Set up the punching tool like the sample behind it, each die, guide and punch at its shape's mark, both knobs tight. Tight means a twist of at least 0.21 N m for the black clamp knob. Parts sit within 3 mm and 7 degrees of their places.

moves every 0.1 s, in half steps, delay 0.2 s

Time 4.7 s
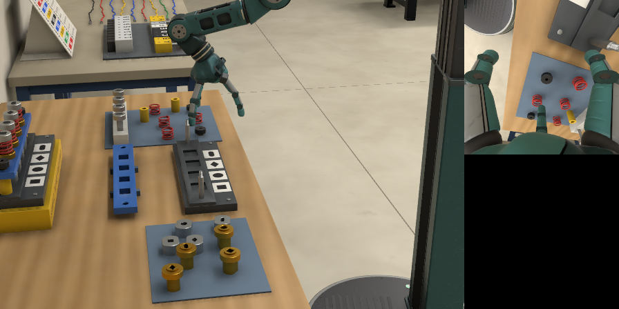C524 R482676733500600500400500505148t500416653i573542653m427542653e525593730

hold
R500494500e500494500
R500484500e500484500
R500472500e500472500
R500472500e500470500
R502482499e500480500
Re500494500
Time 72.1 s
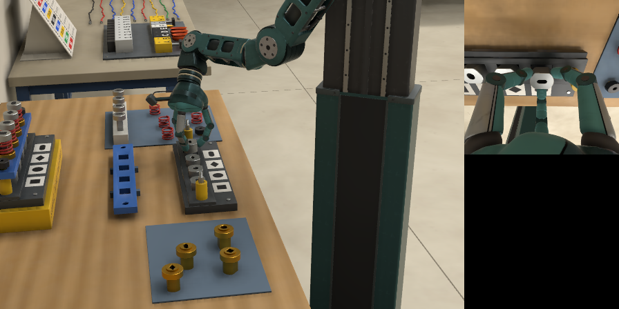C524 R470683694500600500536500593034t500474652i523513652m480512652e526612669

Ri489491495m510490494
Ri489491495m510490494
R500500497501500502500i489491495m510490495
R500502497i489491495m510490495
R500506497i489491495m510489495
R500508500i489491495m510489494
R500508500i489491495m510489494
R500510500i489491495m510489494
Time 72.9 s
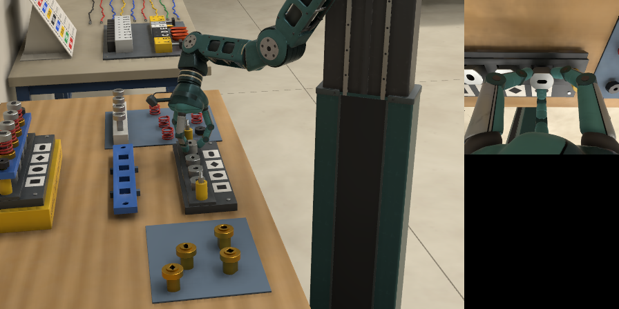C524 R470684694500600500536500593034t500474652i523513652m480512652e526612668

R500510500i489491495m510489494
R500508500i489491495m510489494
R500504500i489491495m510489494
Ri489491495m510489494
Ri489491495m510489494
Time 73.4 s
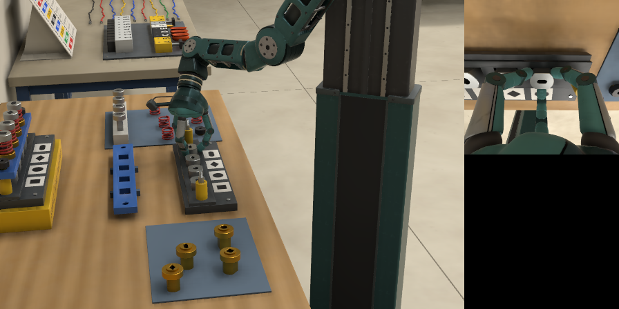C524 R470686694500600500536500593034t500474652i523513652m480512652e525612669

Ri489491495m510489494
R500502500t500508497i492493496m508492496
R500500500t500503499i497498499m503497499
Rt500499500i501500500m499500500
R500498500t500499500i501501500m499501500
R500494500t500498500i501501500m499501500
R500476500t500498500i502501500m498501500
R500454500t500495500i505503500m494503500
R502422499500502500500t500490500i509505500m489506500
R499402496500508500500t500485500i513508500m485508500
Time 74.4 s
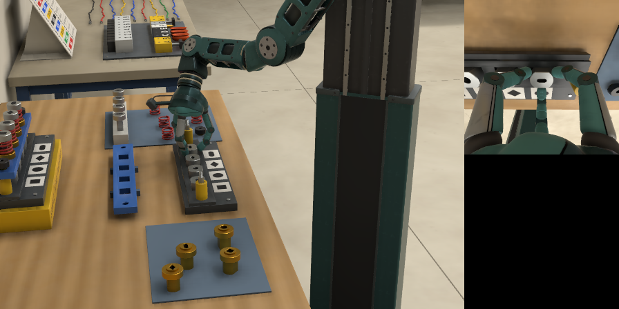C524 R470683694500600500536500593041t500471652i526515652m477513653e526613668

R478414480500522500500t500483500i515509500m484509500
R456446461499538498500t500482500i516509500m484509500
R443474451499548498500t500488500i510506500m488507500
R443488451499550498500
R446494454500550500500i502501500
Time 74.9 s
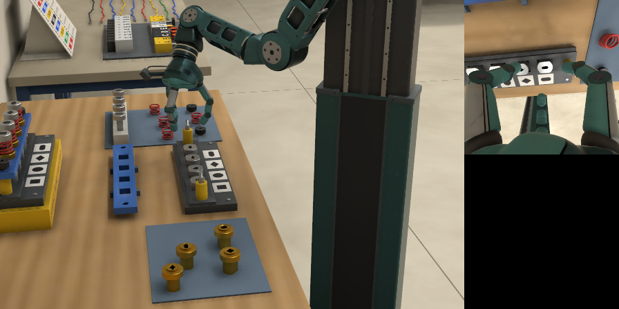C524 R465665689500600500553500585088t500447653i545526653m456526653e526614663

R450498456501548502500
R451498458500548503500
R451500458498550501500
R448502455500550500500
R446506452501548502500
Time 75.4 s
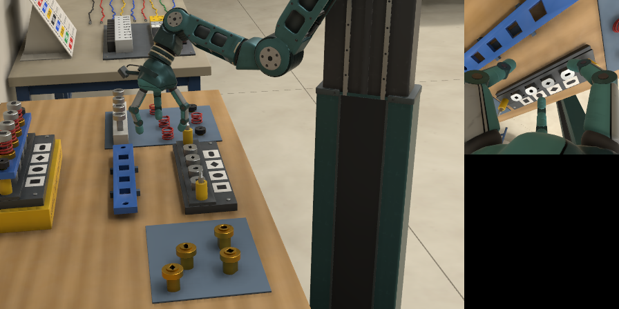C524 R451663677500600500584500555096t500444653i548528653m451528653e523615657

R439514447501548502500
R436528447501544502500
R456560461501528502500
R483586483
R499584498
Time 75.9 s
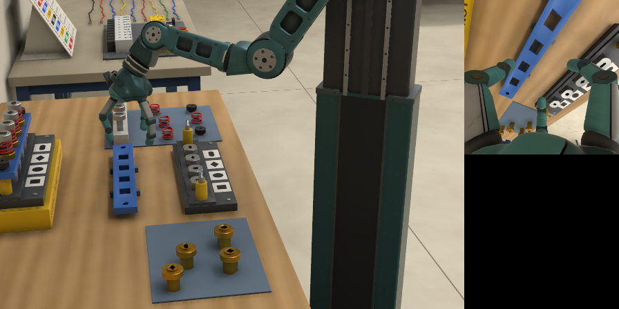C524 R436668665501600500599499517096t500444653i548528653m451528653e517613650

R503560503
R503534503
R501516502498500501500
R500506500
hold
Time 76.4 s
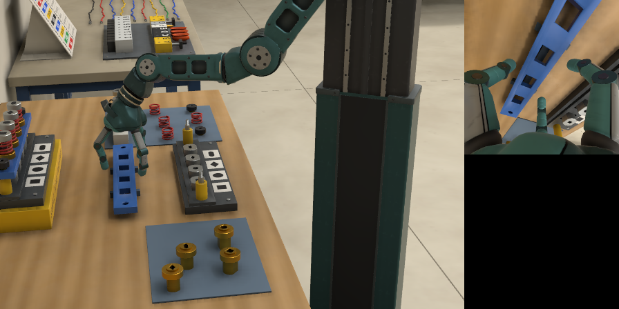C524 R435684664500600501599500515096t500444653i548528653m451528653e515612650

hold
hold
R502510499t500503500i498499500m502499500
R500522497t500505500i496498500m504498500
R500528497t500505500
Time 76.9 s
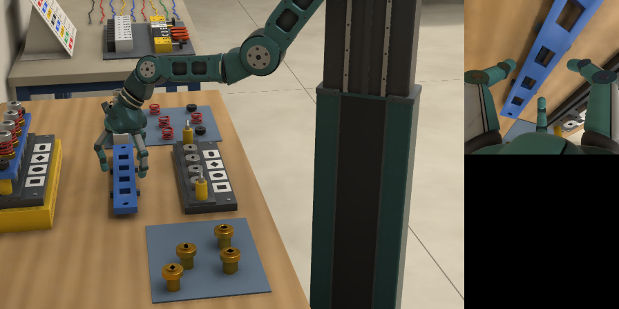C524 R435685664500600500599500515095t500444653i548528653m451528653e515612650

R499526498t500505500i496498500m504498500
R500518500t500501500
Rt500505499i492496499m507496499
Rt500501500i498499500m501499500
Ri501500500
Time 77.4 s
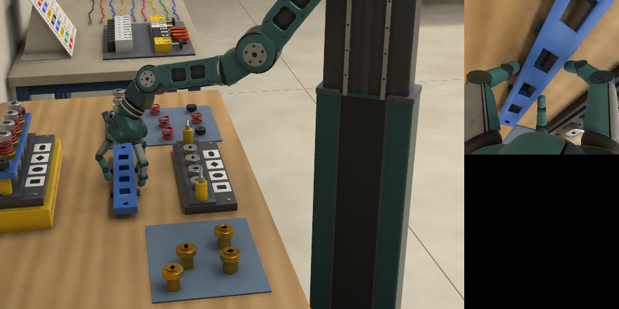C524 R435690663500600500599500515084t500450653i543525652m456525653e513610650

Rt500502500i498499500m502499500
Rt500505500i496498500m504497500
Rt500505500
Rt500500501i496498500m504497500
Rt500499500i496498500m504497500
Ri496498500m505497500
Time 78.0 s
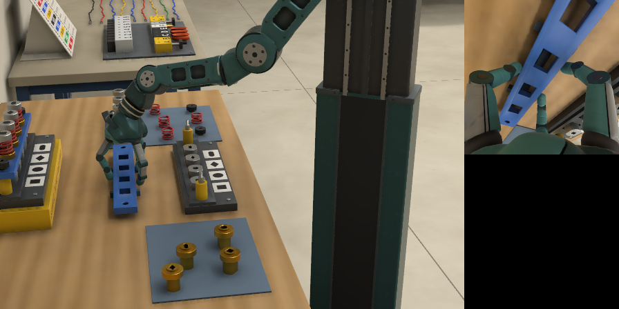C524 R435690663500600500599500515073t500454653i538522652m462522653e513610650

Ri496498500m505497500
Ri496498500m505497500
Ri496498500m499500500
Ri496497500
Ri495497500
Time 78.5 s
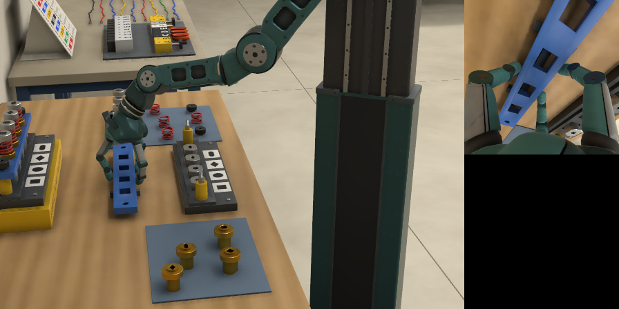C524 R436690664500600500599500515067t500453653i532519653m465520653e513610650

hold
Rt500504499i495497498m506497498
Rt500514497i485491494m517490494
Rt500522495i475485489m525485490
Rt500525494i474485488m524486490
R500496500t500527493i479487490m519489492
R500482500t500526494i483489492m514491494
R500460500i485489493m512491495
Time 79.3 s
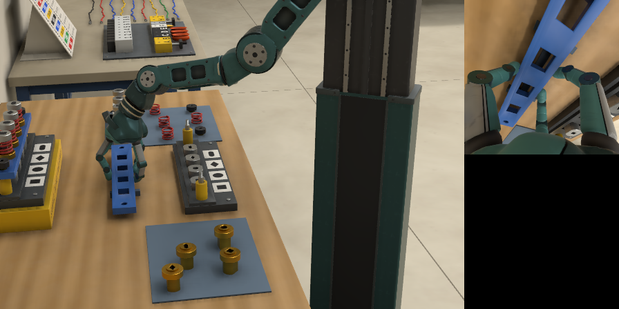C524 R435690663500600500599500515053t500452652i524514650m476514650e513610650

R498426501i486488493m511491495
R504400502i486488493m511490495
R528398505i481489490m517490491
R557416509
R590444513
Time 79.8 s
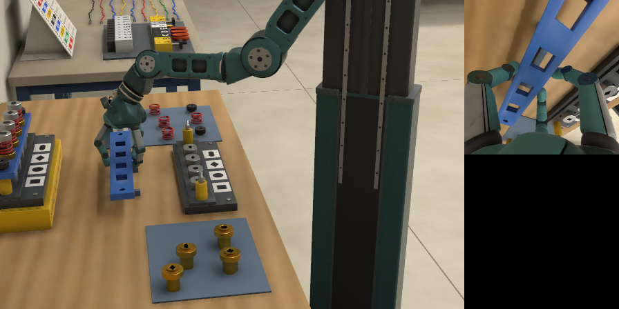C524 R436675663500600500599500515052t500451653i523513650m477513650e519614649

R606462517i484491491m515491492
R621476518
R621480518
R611490516i485491492m513491493
R597498515
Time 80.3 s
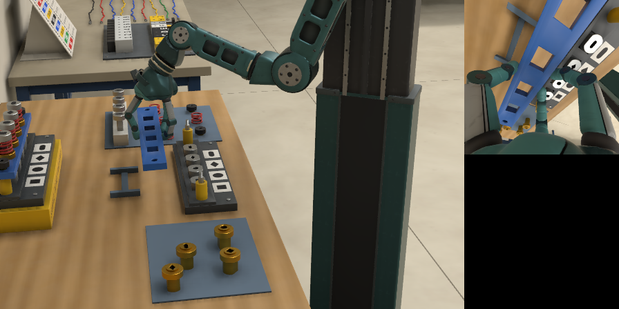C524 R460664667500600500599500515049t500450653i521512649m479512649e540623646

R570508511
R542514506i486490492m513491493
R518516503i486490492m513491493
R507510502i486490492m513491493
R500504500i486490492m513490493
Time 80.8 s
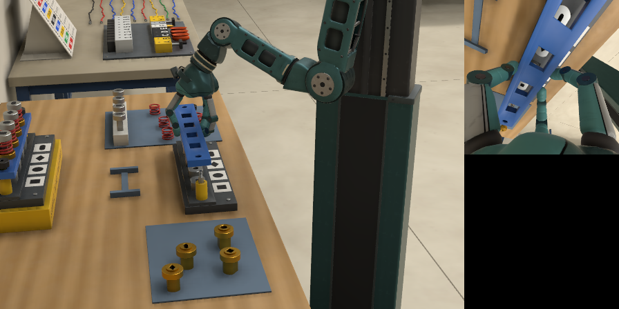C524 R479666670500600500599500515049t500450653i521512649m479512649e553625643

R500500500i486490492m513490493
Rt500528493i486489492m512490493
Ri486489492m512490493
Ri486489492m512490493
Ri487489492m512490493
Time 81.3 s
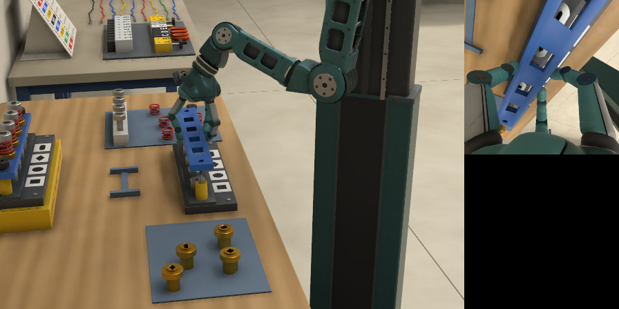C524 R479667670500600500599500515049t500450653i521512649m479512649e553625643

Ri487489492m512489493
R502496499500500503500i487489492m512489493
R502498499500500506500i487488492m512489493
R502502499i487488492m511489493
R503506500i487488492m511489493
R501508502i487488492m511489494
R501508502i487488492m511488494
R500506500i487488492m511488494
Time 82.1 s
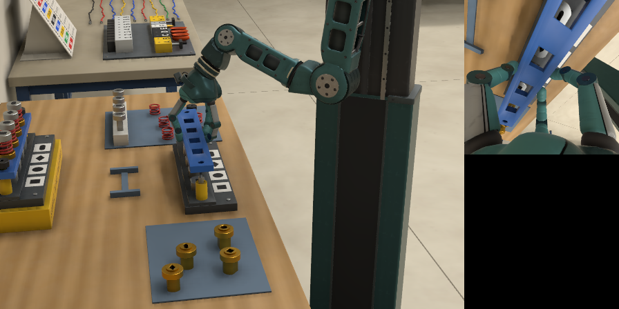C524 R479669670498600500599502515049t500450653i521512649m479512649e554626642

R502506499i488487492m511488493
R502506499i488487492m511488493
R502506499i488487492m511488493
R500506500i488487493m510488494
R500506500i488487493m510488494
